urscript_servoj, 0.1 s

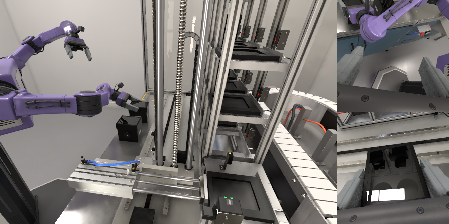R joints 86 29 78 96 -22 126 66, 630 -194 102, 69 -59 -41, -65 -76 0, 88. L joints 124 57 86 110 121 78 -38, 425 71 361, 0 -75 -67, -94 -23 26, 94. Torso joints 678. Camera 231 -1006 560, 54 69 -49, 80 -60 2
servoj([1.5001, 0.5057, 1.3616, 1.6794, -0.3779, 2.2012, 1.1434]) # right
rq_move(15) # right
servoj([2.1672, 0.9954, 1.4950, 1.9121, 2.1202, 1.3641, -0.6618]) # left
rq_move(0) # left
set_torso([0.678])

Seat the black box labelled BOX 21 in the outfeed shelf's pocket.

servoj([1.5812, 0.5174, 1.3761, 1.7115, -0.3416, 2.2445, 1.0785]) # right
rq_move(42) # right
servoj([2.1681, 0.9967, 1.4958, 1.9140, 2.1206, 1.3641, -0.6615]) # left
